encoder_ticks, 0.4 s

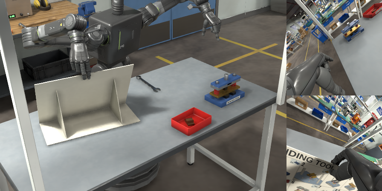R joints 55 111 -21 105 85 -85 46, 360 -571 256, 0 1 -100, 74 -67 -1, 3, tips 15 35 124, 25 51 125, 6 54 125, -10 43 56, -22 42 51. L joints 150 70 -124 116 92 -63 30, 479 296 185, 0 0 -100, -97 26 0, 71, tips 15 12 123, 16 -104 124, 6 -44 74, -10 -40 66, -22 -39 60. Torso joints 179. Base. Camera 1408 -1533 909, -54 69 -47, 80 60 -4
2678,3311,1804,3248,3019,1081,2570,3,15,35,124,25,51,125,6,54,125,-10,43,56,-22,42,51,3754,2849,641,3370,3099,1327,2393,71,15,12,123,16,-104,124,6,-44,74,-10,-40,66,-22,-39,60,179,0,0,2048

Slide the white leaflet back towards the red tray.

2684,3313,1798,3254,3014,1085,2572,17,15,27,124,25,62,125,6,64,124,-10,42,58,-21,41,53,3754,2849,641,3370,3099,1327,2392,71,15,12,123,16,-106,123,6,-44,74,-10,-41,66,-22,-39,60,179,0,0,2048
